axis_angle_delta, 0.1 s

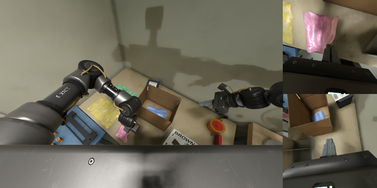R 389 -364 278, 29 50 -82, 87 -50 0, 0. L 283 66 118, 0 0 -100, -52 -85 0, 3. Base. Head 0 56. Camera 121 -1 783, 56 0 -83, 0 -100 0

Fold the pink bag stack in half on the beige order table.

right position: 0.0 0.0 0.0; gripper: 0.0
left position: 1.7 2.0 4.4; rotation: 0.72 0.62 -0.30 0.3; gripper: 0.1
base: 0.0 0.0 0.0
head: 0.1 0.0
